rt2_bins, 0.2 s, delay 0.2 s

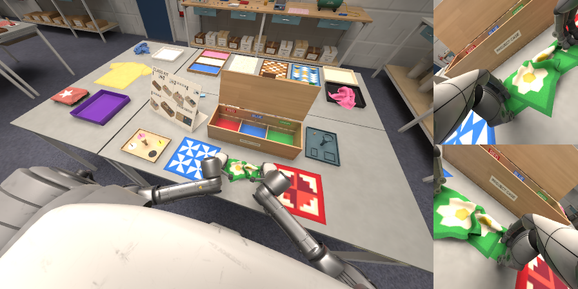R 490 -96 16, 0 0 -100, 100 7 0, 26, tips 15 29 134, 25 72 135, 7 72 135, -11 72 131. L 467 119 16, 0 -1 -100, -100 1 0, 27, tips 15 -29 134, 25 -72 135, 6 -72 135, -11 -72 131. Base. Head 20 54. Camera 121 25 743, 54 20 -81, 34 -94 0

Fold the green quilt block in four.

0 128 128 128 128 128 128 227 128 131 128 128 125 128 128 125 128 128 125 128 128 128 128 128 128 128 219 128 127 128 128 130 128 128 131 128 128 131 128 128 128 128 128 128
